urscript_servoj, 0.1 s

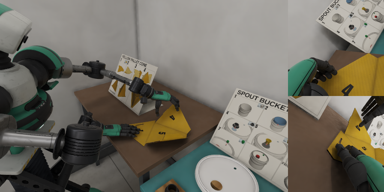R joints 81 -2 -120 104 -166 84 -65, 360 151 777, 27 7 -96, 93 25 28, 32, tips 56 104 74, 26 145 94, 4 156 98, -18 147 95, -40 122 85. L joints 67 51 -70 104 23 -65 62, 614 204 907, 27 11 -96, -96 -3 -28, 88, tips 14 8 123, 21 -95 126, 4 -95 125, -12 -96 122, -27 -92 108. Torso joints 248. Base. Camera 483 -536 1392, 1 89 -46, 100 -4 -4
servoj([1.4192, -0.0419, -2.0928, 1.8178, -2.9003, 1.4702, -1.1393]) # right
rq_move(170) # right
set_thumb([0.056, 0.104, 0.074]) # right
set_index([0.026, 0.145, 0.094]) # right
set_middle([0.004, 0.156, 0.098]) # right
set_ring([-0.018, 0.147, 0.095]) # right
set_little([-0.040, 0.122, 0.085]) # right
servoj([1.1710, 0.8841, -1.2296, 1.8174, 0.3959, -1.1316, 1.0876]) # left
rq_move(22) # left
set_thumb([0.014, 0.008, 0.123]) # left
set_index([0.021, -0.095, 0.126]) # left
set_middle([0.004, -0.095, 0.125]) # left
set_ring([-0.012, -0.096, 0.122]) # left
set_little([-0.027, -0.092, 0.108]) # left
set_torso([0.248])
set_base([0.000, 0.000, 0.0000])

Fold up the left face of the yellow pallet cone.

servoj([1.4135, -0.0320, -2.0846, 1.8075, -2.8625, 1.4360, -1.1557]) # right
rq_move(209) # right
set_thumb([0.056, 0.105, 0.074]) # right
set_index([0.027, 0.143, 0.097]) # right
set_middle([0.004, 0.144, 0.111]) # right
set_ring([-0.017, 0.144, 0.099]) # right
servoj([1.2848, 0.8840, -1.1863, 1.7205, 0.7087, -1.1901, 0.8809]) # left
rq_move(25) # left
set_thumb([0.015, 0.004, 0.124]) # left
set_index([0.021, -0.096, 0.125]) # left
set_middle([0.004, -0.097, 0.125]) # left
set_ring([-0.012, -0.097, 0.122]) # left
set_little([-0.028, -0.098, 0.105]) # left
set_base([0.000, 0.000, -0.0002])
